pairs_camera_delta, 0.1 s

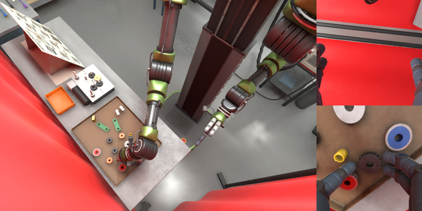R -132 263 956, -5 43 90, 100 -3 7, 41, tips 0 -30 146, 12 28 147, -12 29 147. L 186 134 823, -66 62 -42, -12 47 87, 126, tips 0 75 145, 12 -74 147, -12 -74 147. Base. Camera 1857, 7 -43 -90

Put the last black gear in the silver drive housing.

R: position x=-1 y=+2 z=+4 rotation rx=-0.1 ry=+0.0 rz=+0.1 grip=+1 thumb thumb_x=+0 thumb_y=+0 thumb_z=+0 index index_x=+0 index_y=+0 index_z=+0 middle middle_x=+0 middle_y=+0 middle_z=+0 | L: rotation rx=-0.1 ry=+0.1 rz=+0.0 index index_x=+0 index_y=+0 index_z=+0 middle middle_x=+0 middle_y=+0 middle_z=+0 | base forward=+0 left=+0 turn_left=+0.0
